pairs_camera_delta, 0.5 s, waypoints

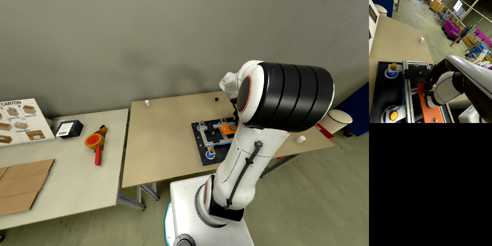R 345 8 754, 0 63 78, 88 36 -29, 29, tips 21 41 176, 34 91 178, 9 92 178, -14 57 94, -31 56 85. Base. Camera 725, 0 -63 -78

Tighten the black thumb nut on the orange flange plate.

position x=+0 y=+0 z=+1 rotation rx=+0.0 ry=+0.0 rz=+0.0 grip=-22 thumb thumb_x=+1 thumb_y=+11 thumb_z=-3 index index_x=-1 index_y=-9 index_z=-2 middle middle_x=+0 middle_y=-7 middle_z=-2 ring ring_x=+0 ring_y=+0 ring_z=-4 little little_x=+1 little_y=+0 little_z=-4 | base forward=+0 left=+0 turn_left=+0.0
